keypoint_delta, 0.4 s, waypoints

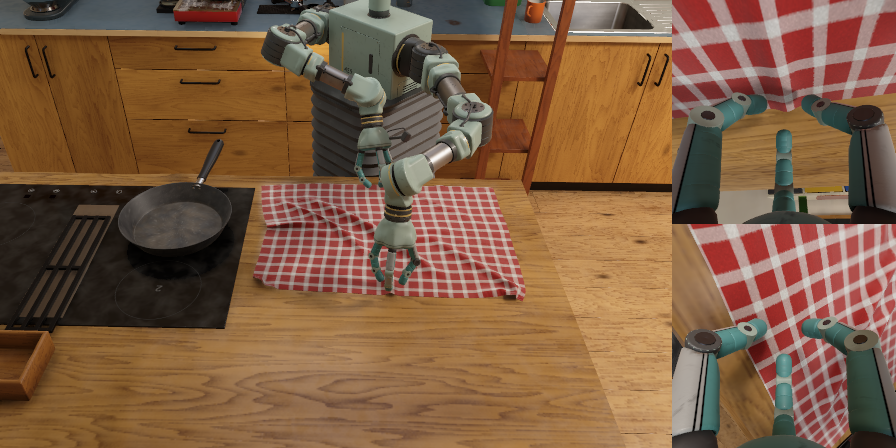R 122 946 1397, 12 86 -50, -74 -26 -62, 40, tips 0 -28 147, 24 14 147, -24 14 147. L 129 947 1004, -6 95 -30, 95 15 27, 39, tips 0 28 147, 24 -14 146, -24 -14 146. Camera 980, 0 62 79, 100 -1 0

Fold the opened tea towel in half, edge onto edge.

R501516498503502503497499498t500500500i500500500m500500499 L499515499496499499504500501t500500500i500500500m500500500
